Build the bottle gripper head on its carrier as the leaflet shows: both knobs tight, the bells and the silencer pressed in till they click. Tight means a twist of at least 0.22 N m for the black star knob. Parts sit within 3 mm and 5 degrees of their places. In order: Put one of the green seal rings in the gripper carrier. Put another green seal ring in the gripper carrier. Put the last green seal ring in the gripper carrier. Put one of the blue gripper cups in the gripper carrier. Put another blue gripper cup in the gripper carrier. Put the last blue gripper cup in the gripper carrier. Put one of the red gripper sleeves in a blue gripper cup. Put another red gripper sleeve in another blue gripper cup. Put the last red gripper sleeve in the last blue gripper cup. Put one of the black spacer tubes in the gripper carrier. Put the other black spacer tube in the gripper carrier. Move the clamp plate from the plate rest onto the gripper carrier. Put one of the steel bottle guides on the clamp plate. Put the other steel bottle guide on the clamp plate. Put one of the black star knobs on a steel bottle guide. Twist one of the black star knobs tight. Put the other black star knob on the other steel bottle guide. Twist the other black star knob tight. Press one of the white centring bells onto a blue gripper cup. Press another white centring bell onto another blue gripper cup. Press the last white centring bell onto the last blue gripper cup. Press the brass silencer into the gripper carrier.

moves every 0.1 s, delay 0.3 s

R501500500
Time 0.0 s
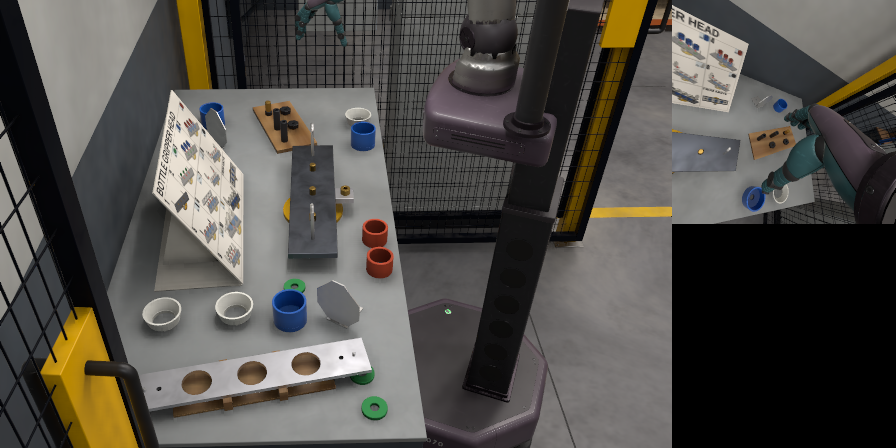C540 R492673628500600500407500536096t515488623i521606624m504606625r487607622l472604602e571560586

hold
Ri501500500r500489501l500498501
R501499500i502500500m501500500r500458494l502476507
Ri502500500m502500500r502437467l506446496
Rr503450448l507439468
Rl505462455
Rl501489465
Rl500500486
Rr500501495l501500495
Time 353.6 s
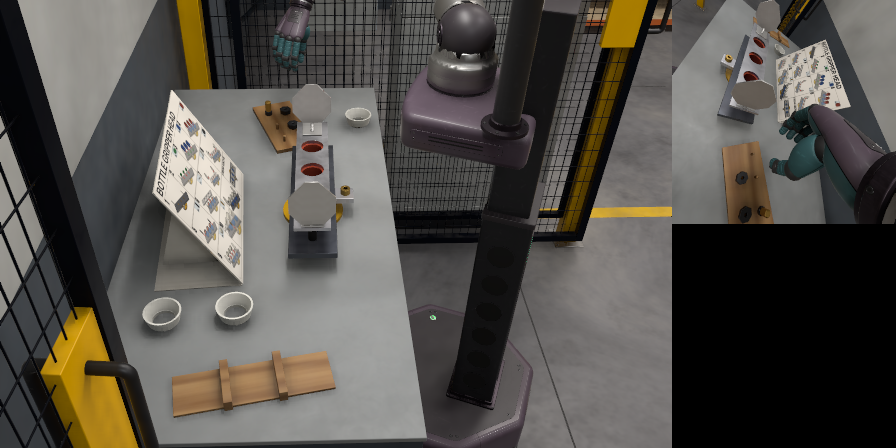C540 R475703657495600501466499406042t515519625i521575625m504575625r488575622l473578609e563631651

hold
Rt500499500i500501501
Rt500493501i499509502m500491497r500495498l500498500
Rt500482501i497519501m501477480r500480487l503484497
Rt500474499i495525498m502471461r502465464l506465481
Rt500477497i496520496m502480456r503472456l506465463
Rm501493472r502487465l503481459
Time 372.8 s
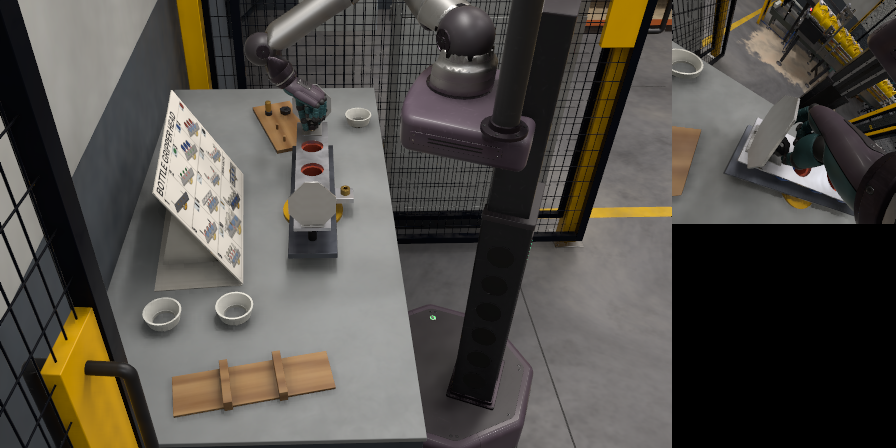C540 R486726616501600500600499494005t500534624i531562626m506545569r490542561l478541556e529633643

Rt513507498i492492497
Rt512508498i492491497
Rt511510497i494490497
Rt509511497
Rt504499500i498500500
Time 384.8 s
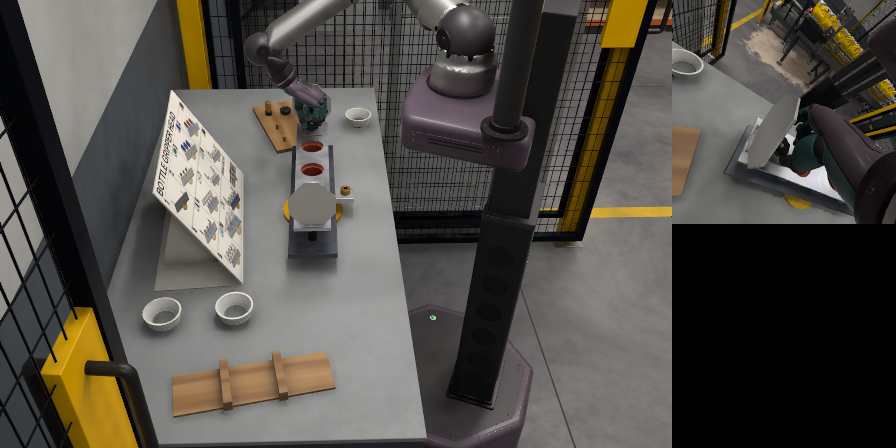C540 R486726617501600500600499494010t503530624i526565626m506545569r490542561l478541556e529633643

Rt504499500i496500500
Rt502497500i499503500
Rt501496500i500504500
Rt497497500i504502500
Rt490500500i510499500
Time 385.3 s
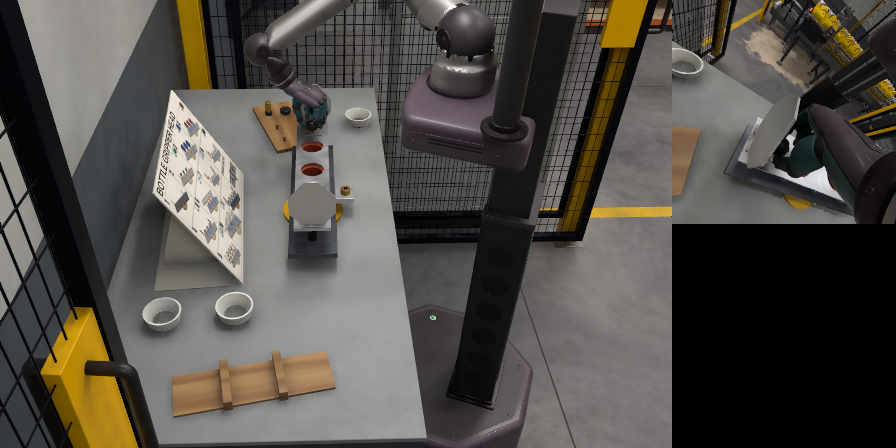C540 R486726616501600500600499494016t513526624i516569626m506545569r490542561l478541556e529633643

Rt485505500i514494500
Rt485509500i513492500
Rt493509499i507492499
Rt501510500i499491499
Rt507511500i494490498
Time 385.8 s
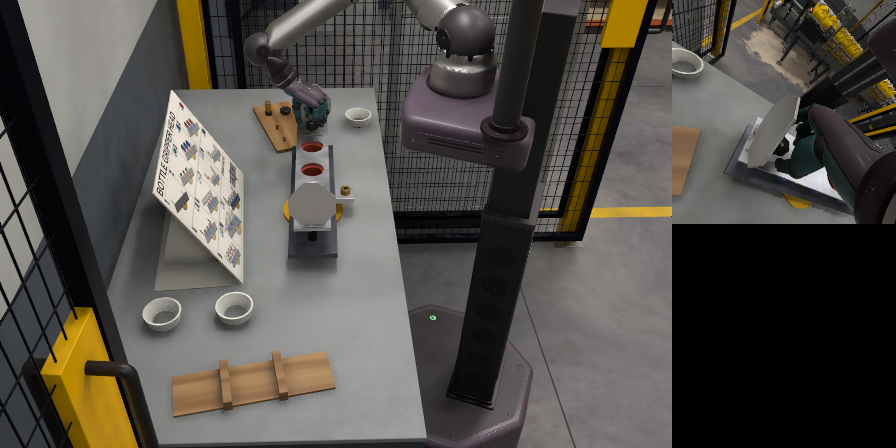C540 R486726616500600500600500494019t504524625i526570626m506545569r490542561l478541556e529633643

Rt508510499i493490497
Rt509505500i495492498
hold
hold
Ri495492498
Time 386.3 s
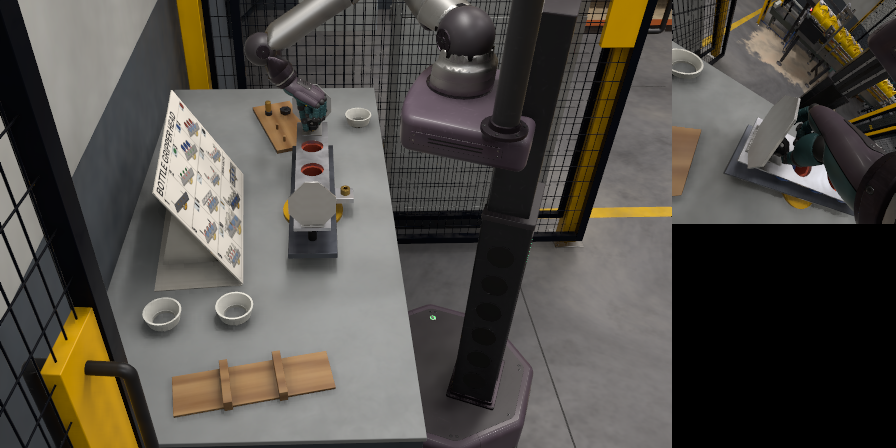C540 R486726617500600500600500494004t499534625i531562626m506545569r490542561l478541556e529633643

Rt508505499
Ri494492497
Rt509506499i495492497
Rt508506499
Ri496492497
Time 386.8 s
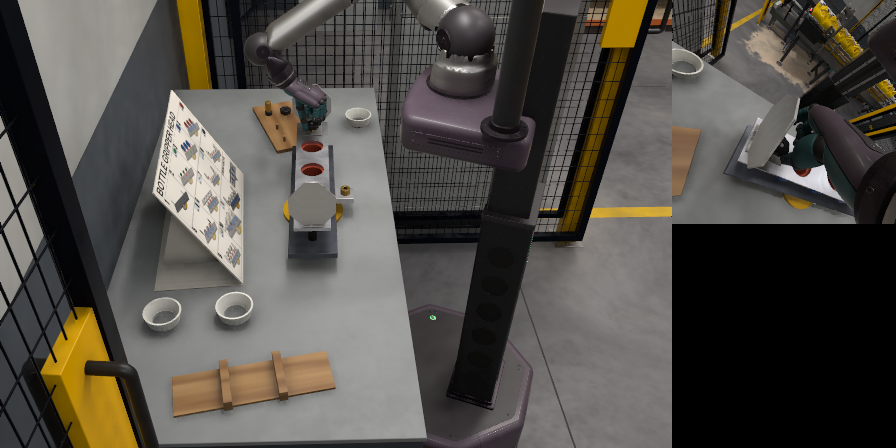C540 R486726616501600500600499494006t501533625i530563626m506545569r490542561l478541556e529633643

Rt504506499i498493498
Rt499500500i501499499
Rt497497500i503502500
Rt499496500i500503500
Rt504494500i495505500
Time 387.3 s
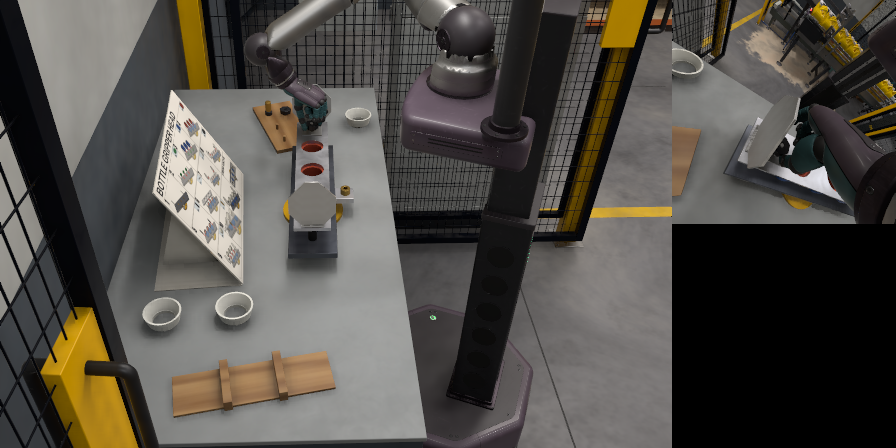C540 R486726616501600500600499494009t503530624i528565626m506545569r490542561l478541556e529633643

Rt510494500i490505500
Rt513495500i488504500
Rt499501500i501499500
Rt501500500i498500500m500499503r500499502l500499501
Rt504499500i496501500m500499505r500498504l501498503
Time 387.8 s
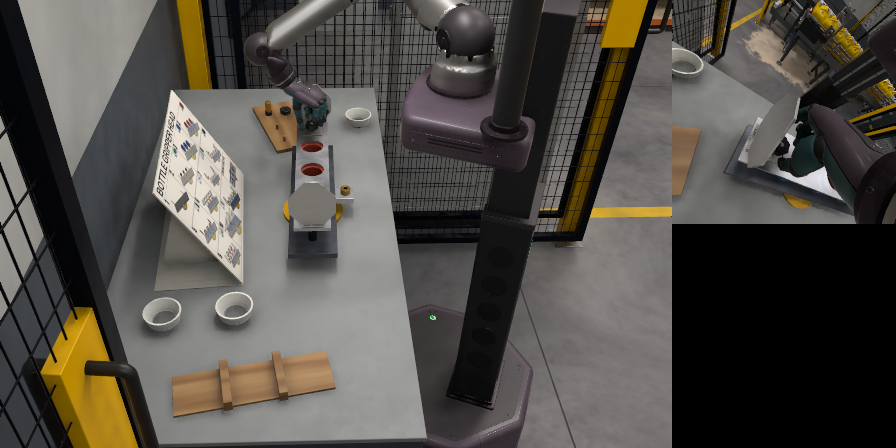C540 R486726616500600500600500494018t505524624i524570626m506545569r490542561l478541556e529633643

hold
Rt504506500i496496499r500499503l501499502
Rt501505500i498494499l500500501
Rt500505500i499494500
Rt501503499i501496499
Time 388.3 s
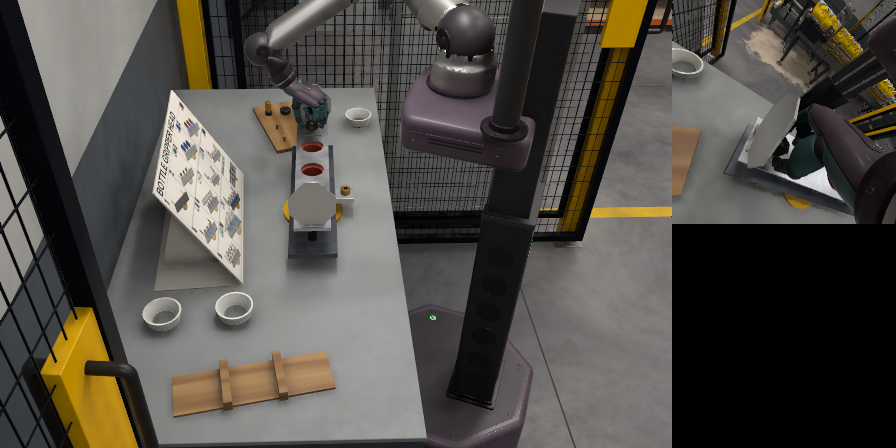C540 R486726616500600500600500494021t514522624i516572626m506543574r490540565l479539559e529633643

Rt501507498i502492498m500500497r500500497l500501498
Rt501509498i502491498l501500497
Ri501491498m500500497r500500497l501500497
Rm500500497r500500497l501501497
Rm500500497r500500497l500500498
Rm500500497r500500497l500500498
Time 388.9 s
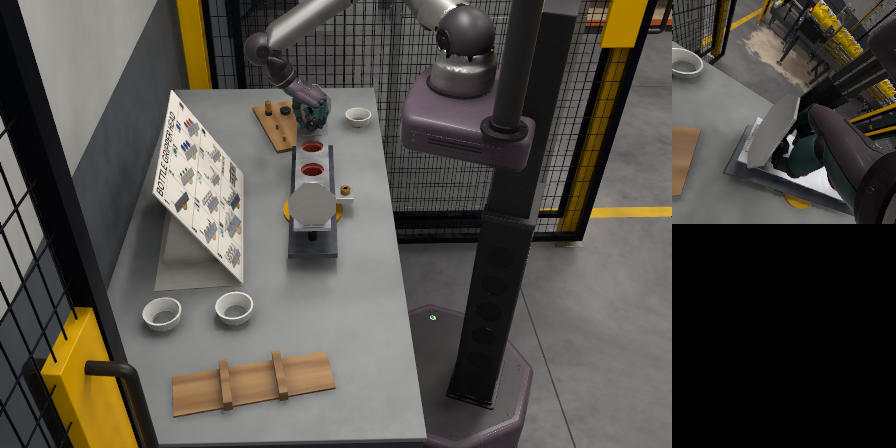C540 R486726616500600500600500494016t515525624i515569625m506544572r490540564l479539558e529633643

Rm500500497r500500497l500500498
hold
Rt500509498m500500497r500501497l500501498
hold
hold
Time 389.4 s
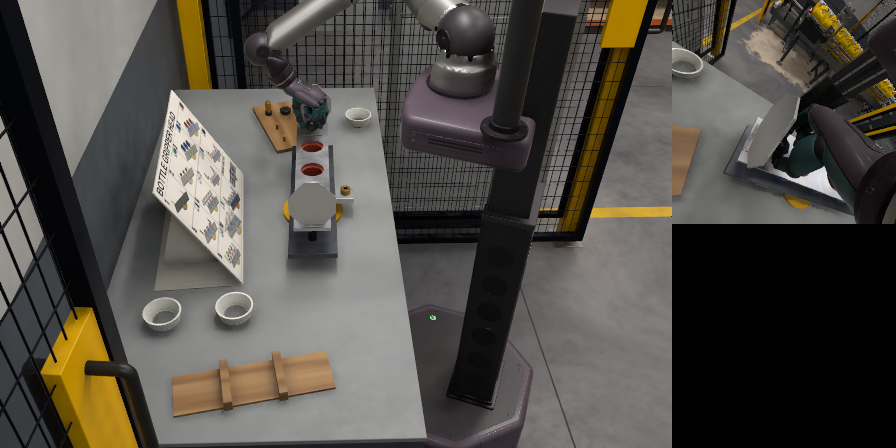C540 R486726616500600500600500494016t515525624i515569625m506544567r490540559l479540554e529633643

Rm500501498r500501499l500501499
hold
hold
Rr499501499
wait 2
Rt500504499i500496499m500500501r500499501l500500501
Rt500496500i500504500m500500502r501499502l500499502
Rt498495500i502505500m500500503r501499503
Rt492498500i509502500m500500503r500500503l501499502
Rt485503500i514497500l501500502
Rt483508500i516492500m500500502r500500502
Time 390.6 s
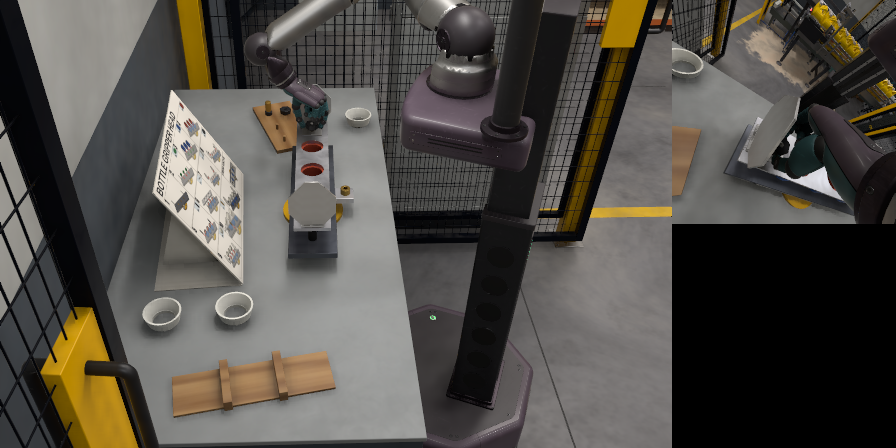C540 R486726616500600500600500494020t514524624i515571625m506545564r490541558l478541553e529633643

Rt489509500i511491500l500500501
Rt498510500i503491500m500500502l500500501
Rt506511500i496490499r500500501
Rt508511500i493490498
Rt508506500i494492498
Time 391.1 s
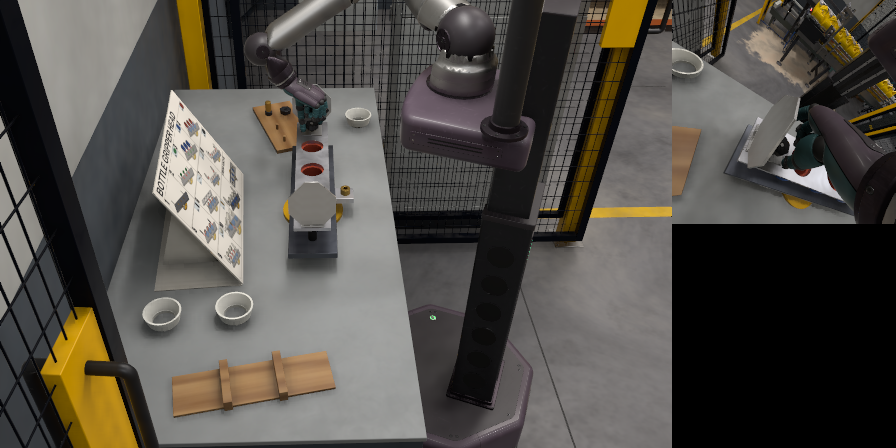C540 R486726616500600500600500494011t495529625i534565625m506545568r491541561l479540555e529633643

R501500499t509505500i494493498l500500501
Rt510504499i493494497
Rt511504499i492494497m500500501r500500501
Rt512504498i492494497
Rt512505498i492493497
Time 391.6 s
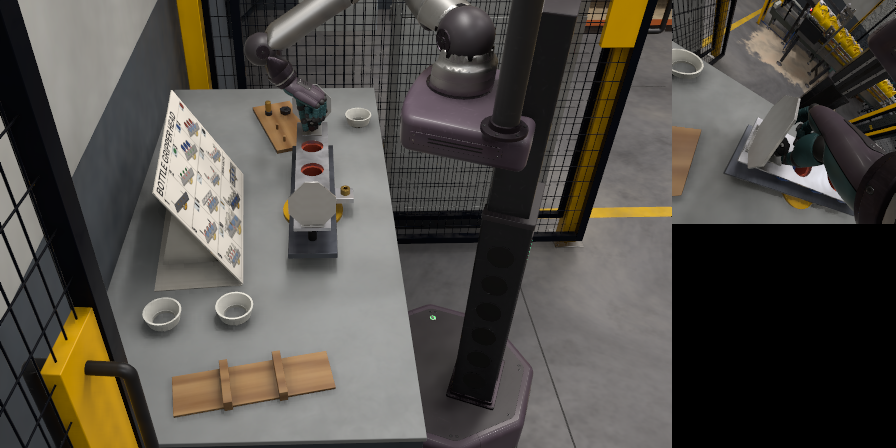C540 R486726616501600500600499494007t500532625i531563626m506545569r491541562l479540556e529633643

Rt512507498i492492498
Rt510508498i493492498
Rt508509498
Rt503498500i497501500
Rt501495500i498504500
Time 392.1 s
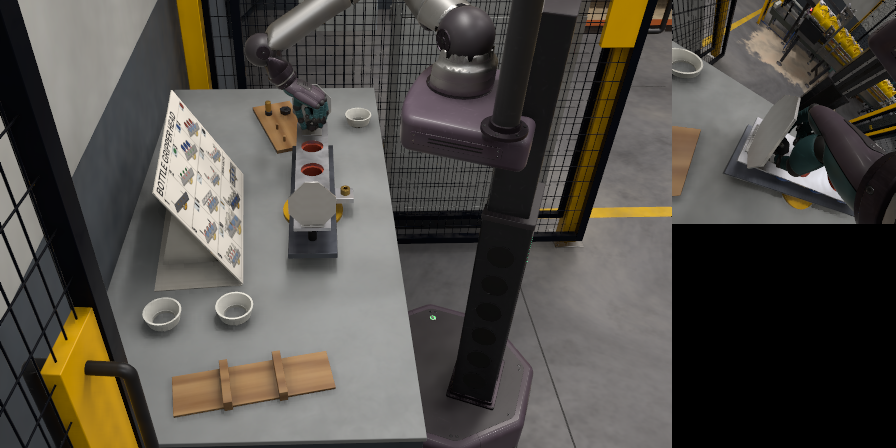C540 R486726616501600500600499494015t512527625i519569626m506545570r491541563l478541556e529633643

Rt501494500i499505500
Rt495496500i504503500
Rt487501500i513499500
Rt481507500i517494500
Rt483509499i515491499
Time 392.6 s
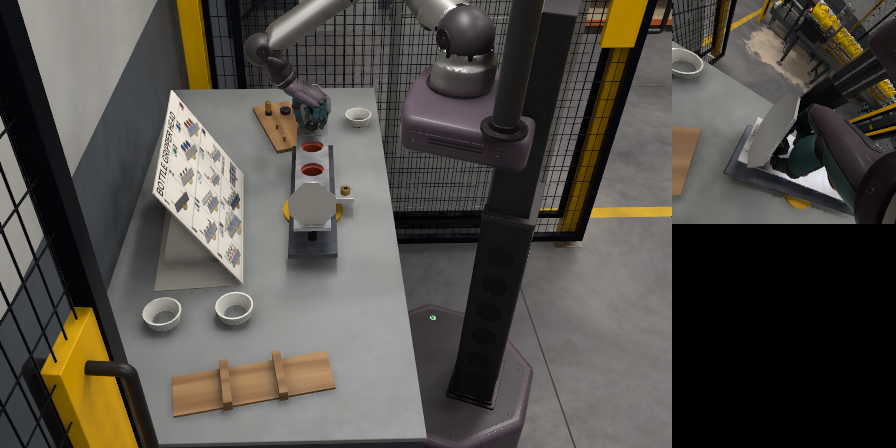C540 R486726616500600500600500494022t516522625i514573626m507545570r491541563l478541556e529633643

Rt493510499i507491499
Rt503511500i499490499
Rt508511500i494490499
Rt509506500
Rt508504500i495494498
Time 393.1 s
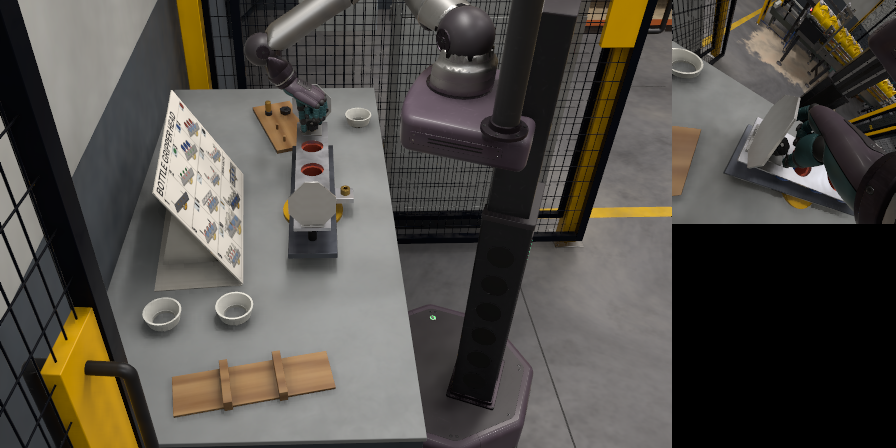C540 R486726616500600500600500494008t495531624i534564625m506545570r491541563l478541556e529633643

Rt509503500i494495498
Rt509503499i493495497
Rt511504498i492495497
Rt512504498i492495497
Rt512506498i491494498
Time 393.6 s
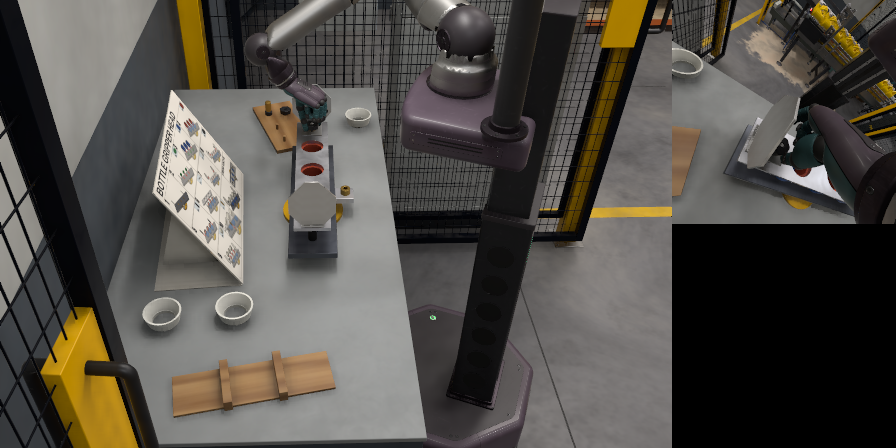C540 R486726616501600500600499494007t501533625i529563626m506545570r491541563l478541556e529633643

Rt511507498i492493498
Rt510509498
Rt505499500i497501500
Rt503496499i498504500
Rt502495499i499505500
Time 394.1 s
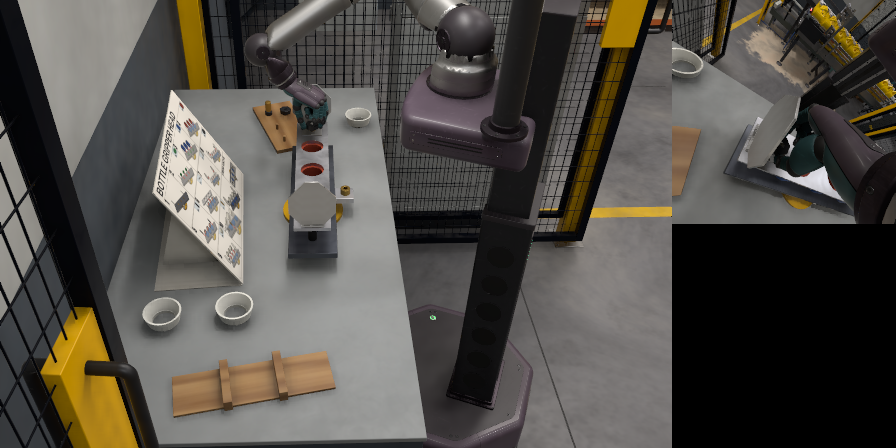C540 R486726616501600500600499494015t512527625i516568625m506545570r491541563l478541556e529633643

Rt498496500i502504500
Rt490499500i509501500
Rt483504500i516496500
Rt482509500i517491500
Rt489510500i511491500
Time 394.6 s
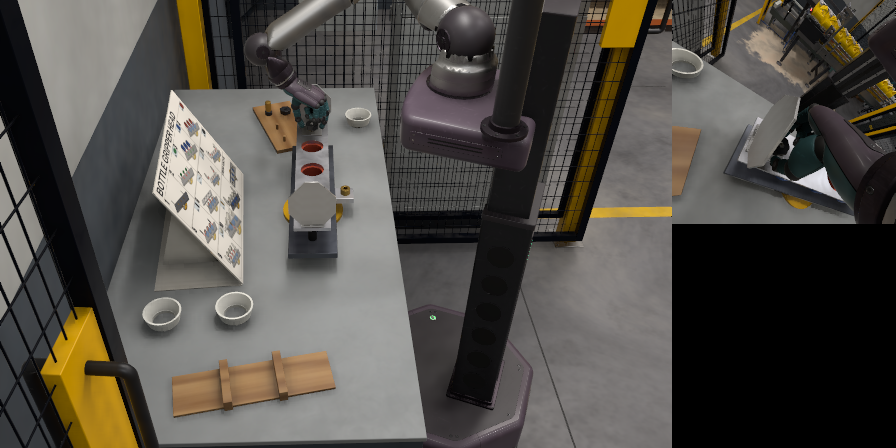C540 R486726616500600500600500494023t515521624i516574625m507545570r491541563l478541556e529633643

Rt498510500i501491499
Rt506511500i495490498
Rt508510500i493490498
Rt509505500i495493498
Rt509504500i495494498
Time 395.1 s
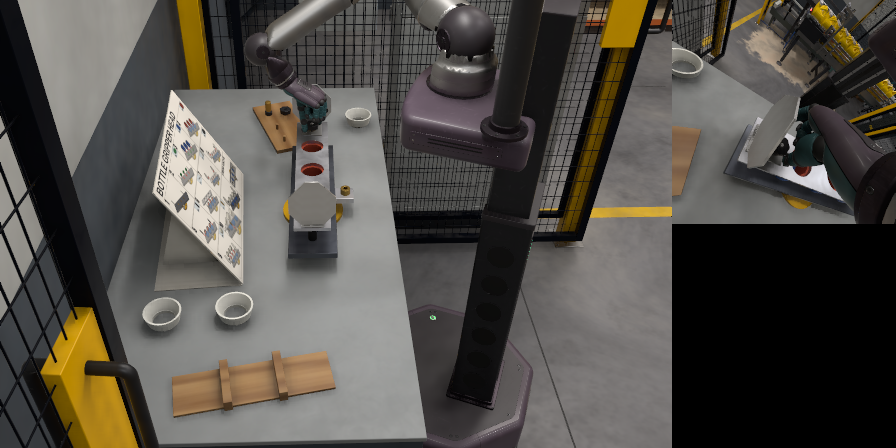C540 R486726616500600500600500494006t496533624i533562625m506545570r491541563l478541556e529633643

Rt510503499i494495498
Rt511503499i493495498
Rt512504498i491495497
Rt512505498i491494497
Rt513507498i492493498
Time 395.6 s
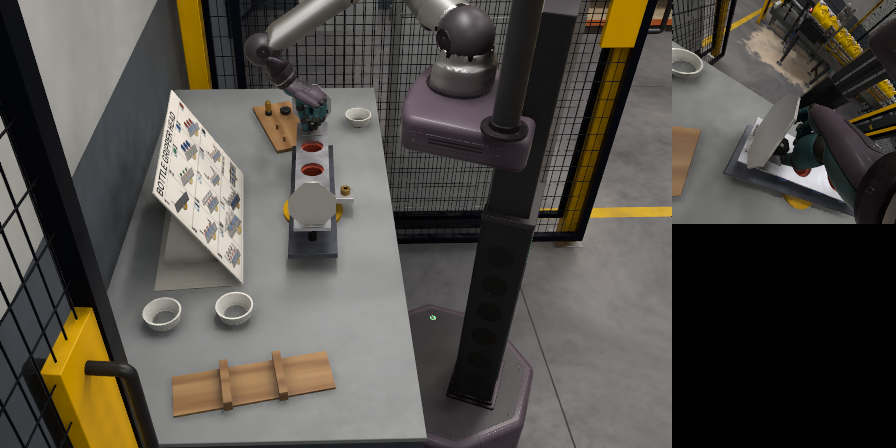C540 R486726616501600500600499494008t501532624i529564625m506545570r491541563l478541556e529633643

Rt511509498i494492498
Rt510510497
Rt504498500i497502500
Rt503495499i499505500
Rt501496500
